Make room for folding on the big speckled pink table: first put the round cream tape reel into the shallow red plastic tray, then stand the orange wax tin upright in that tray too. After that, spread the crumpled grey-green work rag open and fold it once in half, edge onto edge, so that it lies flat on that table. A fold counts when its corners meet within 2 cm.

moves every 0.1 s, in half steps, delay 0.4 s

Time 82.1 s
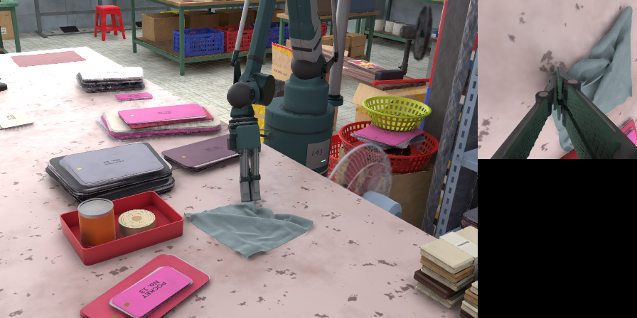C524 R511682596512591461527459413000e539486694

R496480509
R499482508
R500486506
R499490502
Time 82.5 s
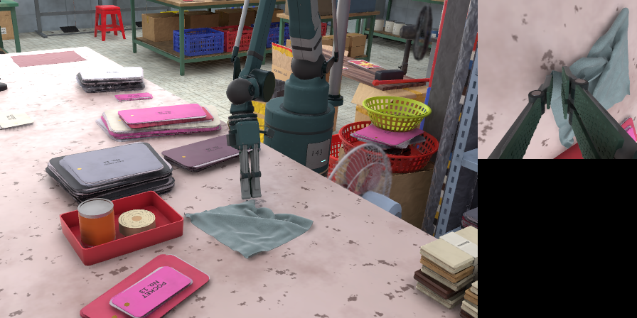C524 R511677598512591461527460413030e541484698

hold
hold
hold
R501502498507500503497
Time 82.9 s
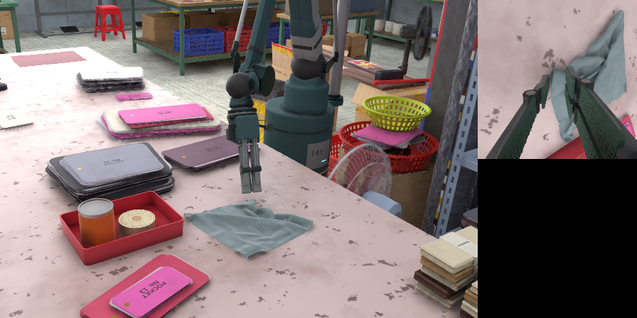C524 R510674599512591461527459413030e542482702

R500504494516502504494
R501508487527504508500
R500512485535506509500
R501516481534506511500
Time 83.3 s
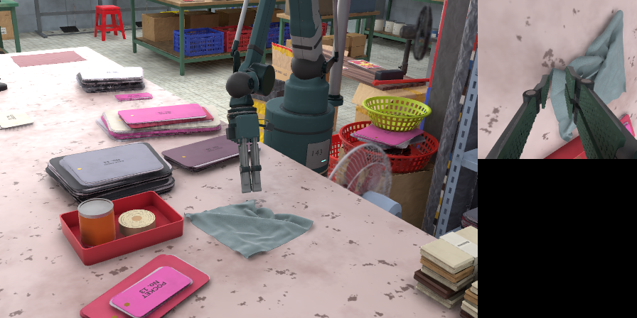C524 R511675598511593465527463411030e543482702

R500520483529504509500
R502526490517502505500
R500528496
R500520500502500501500
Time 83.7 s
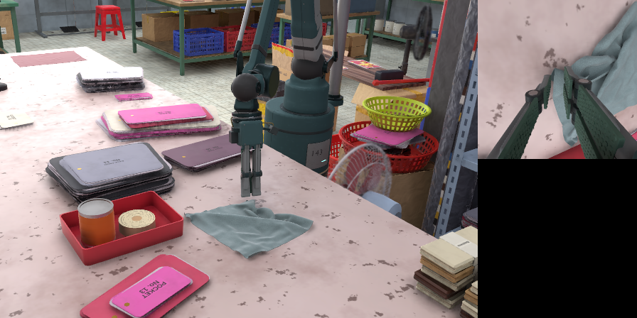C524 R510677595504599484525484405024e545485694

R500512500500500500490
R500504500500500500490
R500502500500500500490
hold
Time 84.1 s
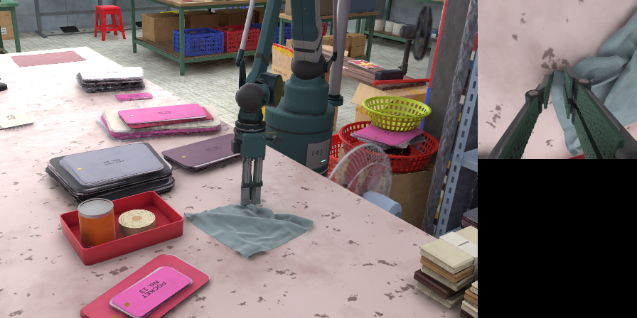C524 R511683594502600493525492403024e544489687

R500500500500500500490
R500500500500500500493
R500500500500500500493
R501500498500500500495
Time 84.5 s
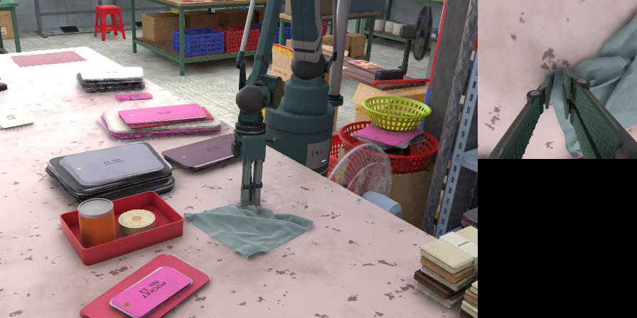C524 R511683594502600492524492403014e544489686

hold
R500500500
hold
hold
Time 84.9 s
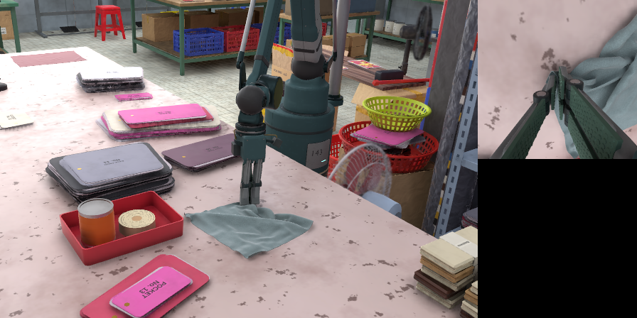C524 R511683594502600492524492403002e544489686

R499490502498498499500
R497478503496494499500
R495464507493486495500
R492454510492478493500
R486446514488470487500
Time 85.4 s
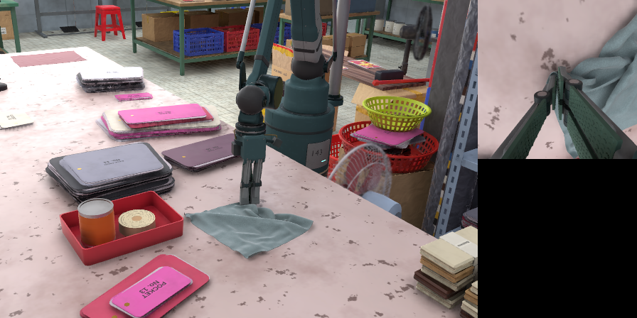C524 R511683594502600492525492403002e544489687

R483448517488466480500
R483458517490470481500
R487474512492478486500
R493488506496488494500
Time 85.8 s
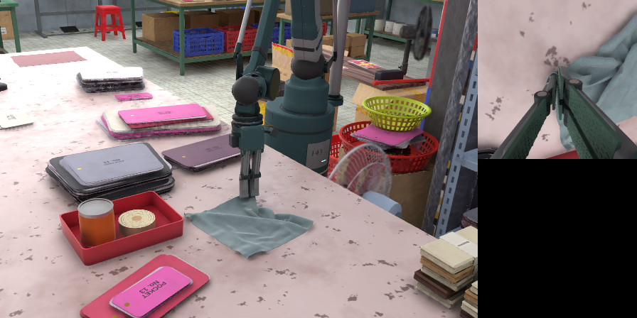C524 R509674596507599488537486408002e544484697

hold
hold
R500500500
hold
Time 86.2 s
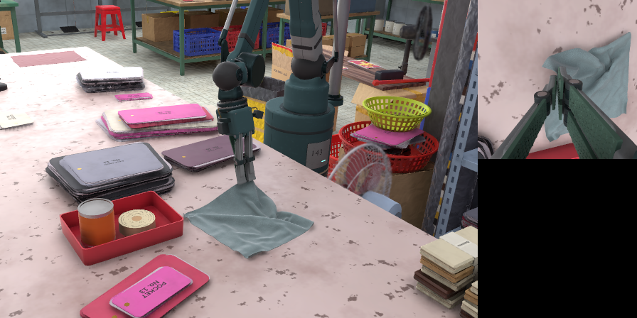C524 R506666599521596484552475418002e542482702

hold
hold
R498504506500496494500
R497510514497492486500
R493518523494486476500
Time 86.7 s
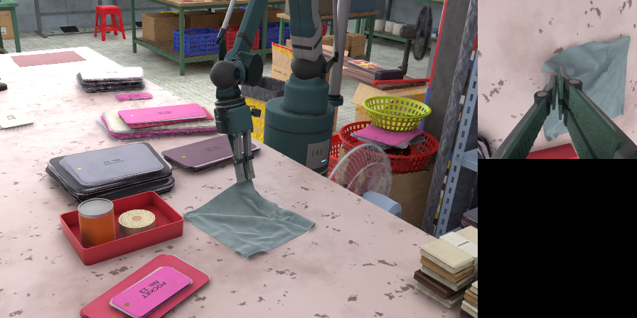C524 R506666599521596484552475418002e542482702

R493522529495482470500
R493526529496482471500
R495528528498486473500
R495528524498488478500
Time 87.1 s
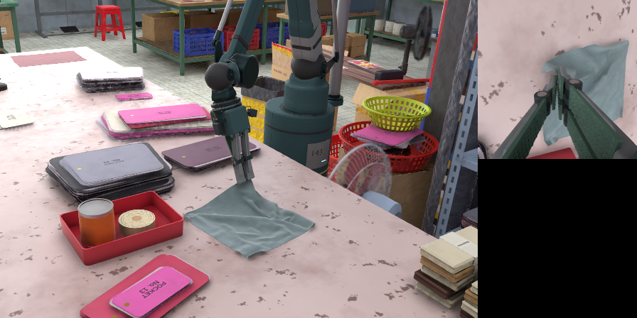C524 R506668602531594483554468422002e537484700

R495524519498490482500
R499518514500494489500
R498512510500496494500
R500506504500496496500
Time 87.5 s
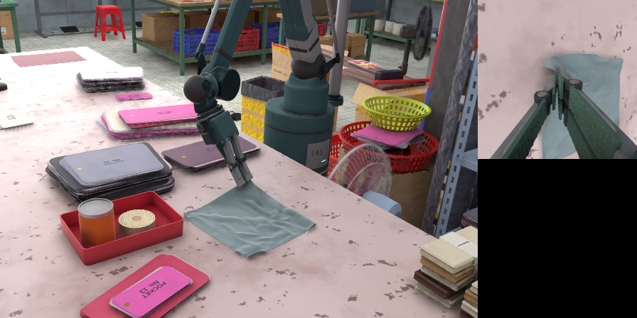C524 R504675608551584484555453430002e524491694

hold
R500500500
hold
hold
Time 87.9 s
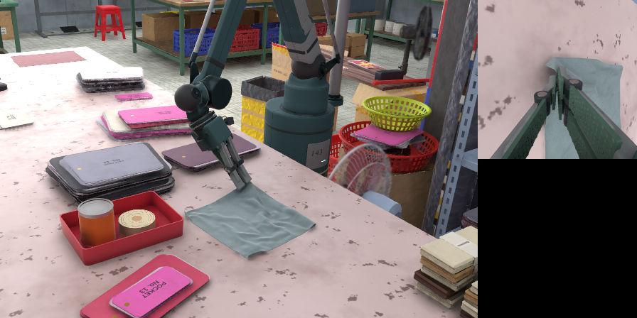C524 R504677610556581485554450432002e519495691

R499504502497502501500
R497510503495502502500
R496516505492502505500
R495518507491502507500
R495516507493502506500
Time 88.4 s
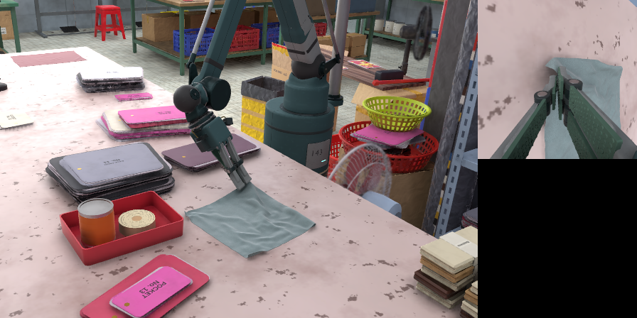C524 R504677610556582485554450432002e519495691

R497510503496502505516
R497506501
hold
hold
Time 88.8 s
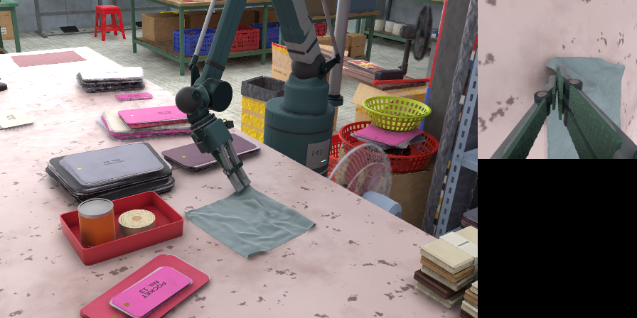C524 R503681611552582478555448434002e518495691

hold
hold
hold
hold
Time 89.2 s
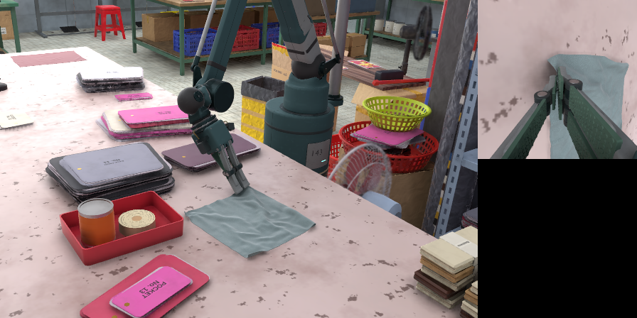C524 R503682612551583478555448434018e518495691

R497492503
R490484503
R483474504499500504500
R477466504496498509500
R473456504495494524500
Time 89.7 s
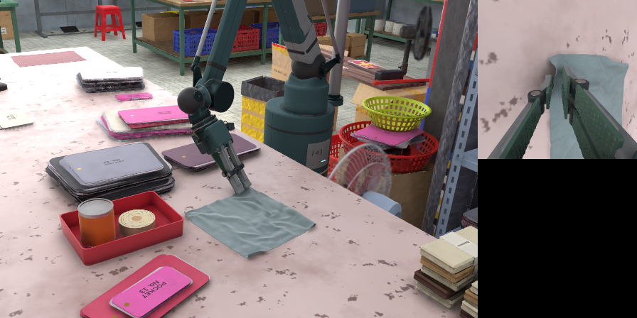C524 R502680612551583478555448434018e518494692

R468456500493494534500
R475464499492494531500
R480476496495496524500
R491486496497500514500
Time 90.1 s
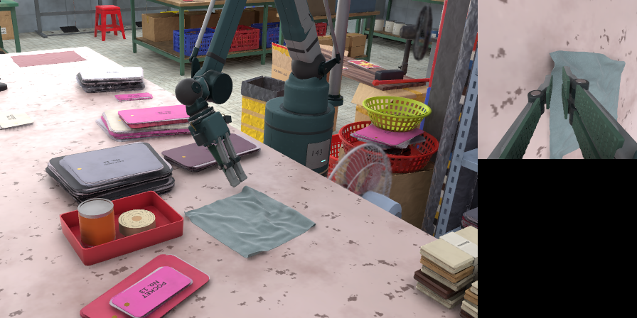C524 R497672613542588477563454438018e524489699

hold
hold
hold
R509502488501500503500
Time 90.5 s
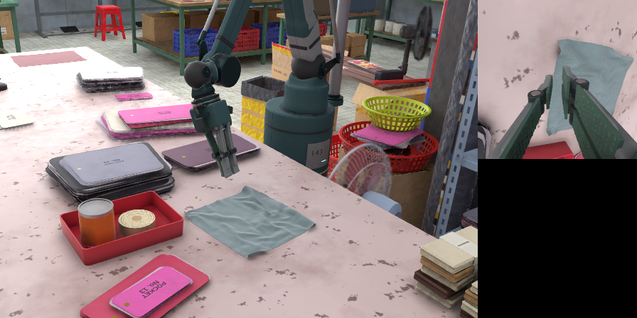C524 R493667612530592476570461440018e533483707

R517502472503502503503
R530504451506504507500
R541504432509504510500
R551504419511504511500
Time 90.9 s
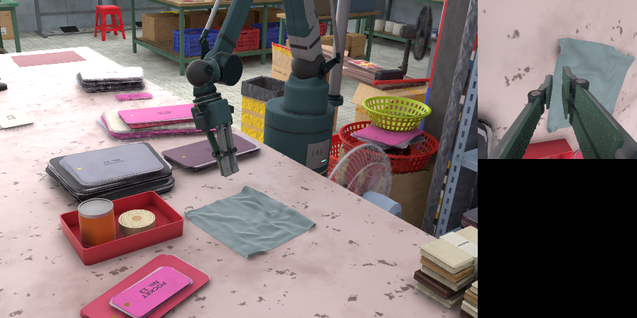C524 R494668610529593476571462440018e534483707

R552504415511506511504
R554504412510508513500
R555506410510506513500
R556506410508506512500
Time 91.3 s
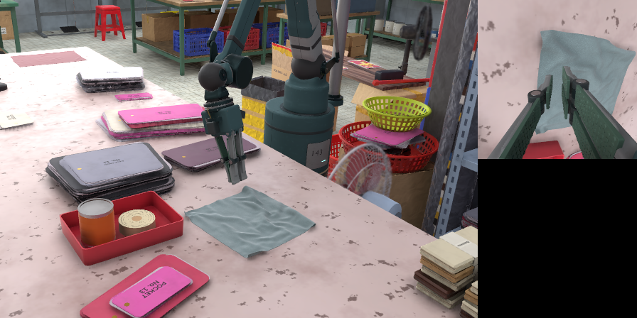C524 R502668597522596481571471436021e538484700

R556506412508506512500
R556504412508506512503
R555506410509506510500
R553506413507506509500
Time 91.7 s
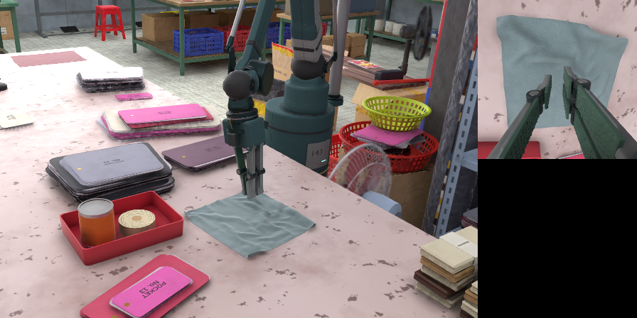C524 R516670575511599491569486429022e545488688

R549508418505504508500
R545510429502502505500
R536510441499502502500
R524508460
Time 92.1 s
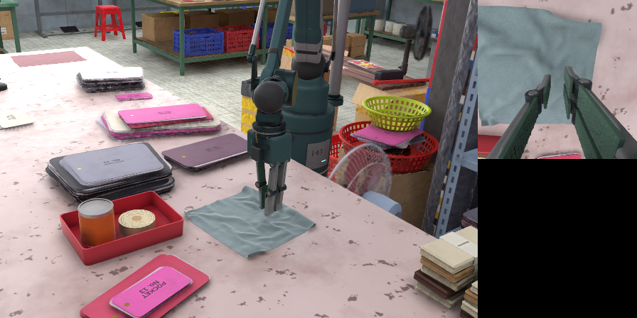C524 R527671556502600499567498426025e552495674

R516506476
R506504490
R501500498498500499500
hold
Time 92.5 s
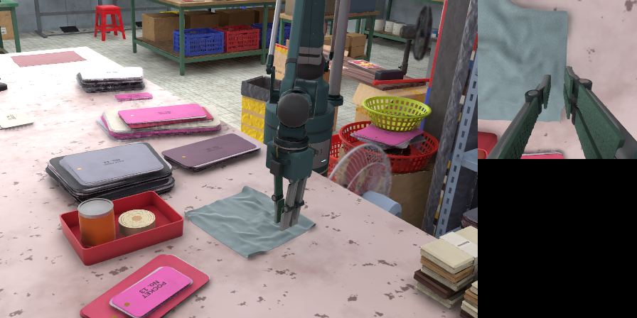C524 R535673545499600501566501425025e556501664

hold
R500510500
R500520500
R500532500
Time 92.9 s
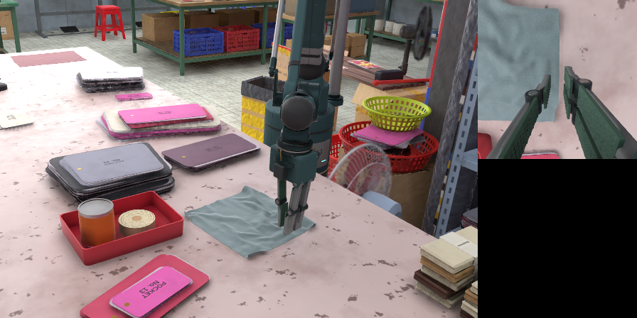C524 R535673544500600501566501425025e556501664

R500540500
R499540497
R500530500
R500518500
